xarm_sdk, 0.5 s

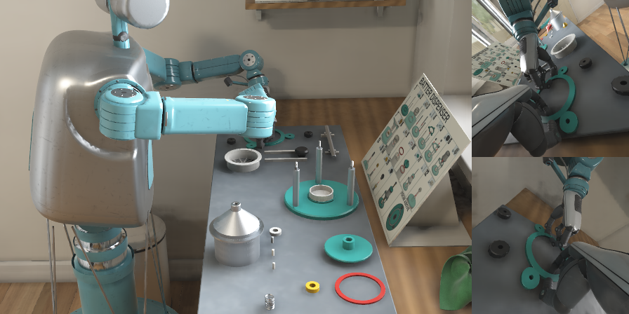R 503 156 6, 0 0 -100, 60 80 0, 3, tips 17 34 106, 18 60 107, 6 45 63. L 526 270 6, 0 0 -100, -26 97 0, 3, tips 17 -35 105, 18 -62 107, 6 -45 63. Base. Camera 112 -1586 865, 15 88 -45, 98 -19 -3
right.set_servo_cartesian([503.3, 156.5, 5.6, -179.9, -0.1, 143.4])
right.set_gripper_position(30)
right.move_thumb(17.4, 33.7, 105.7)
right.move_index(18.4, 59.6, 107.4)
right.move_middle(6.4, 44.7, 62.6)
left.set_servo_cartesian([526.2, 269.7, 5.6, -179.8, 0.1, -165.1])
left.set_gripper_position(31)
left.move_thumb(17.2, -35.1, 105.4)
left.move_index(17.9, -61.8, 107.4)
left.move_middle(6.2, -45.3, 62.8)
base.move(0.0, 0.0, 0.0)

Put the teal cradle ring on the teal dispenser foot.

right.set_servo_cartesian([503.2, 156.8, 25.2, -179.8, -0.1, 143.3])
right.set_gripper_position(0)
right.move_thumb(18.1, 36.7, 104.8)
right.move_index(19.4, 54.2, 106.4)
right.move_middle(6.4, 44.8, 62.6)
left.set_servo_cartesian([526.6, 269.4, 26.3, -179.8, 0.1, -164.9])
left.set_gripper_position(2)
left.move_thumb(17.7, -37.9, 104.4)
left.move_index(18.4, -57.7, 105.4)
left.move_middle(6.2, -45.4, 62.7)
